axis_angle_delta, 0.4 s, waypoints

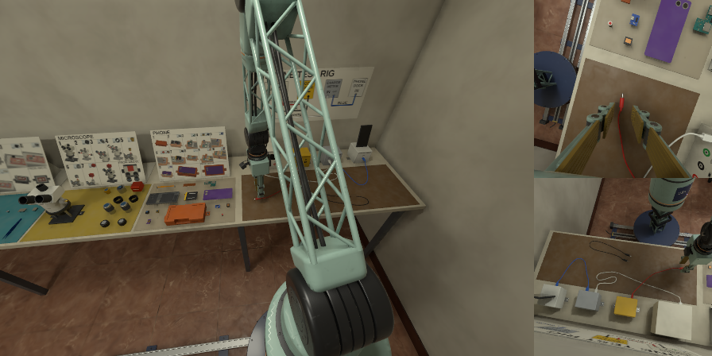R 579 -291 64, 0 -1 -100, 89 -46 1, 42. Base. Camera 40 154 830, 53 -49 -69, -68 -73 0

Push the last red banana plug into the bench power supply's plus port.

position: 0.0 1.4 -1.0; rotation: 0.16 0.01 0.99 4.6
base: 0.0 0.0 0.0
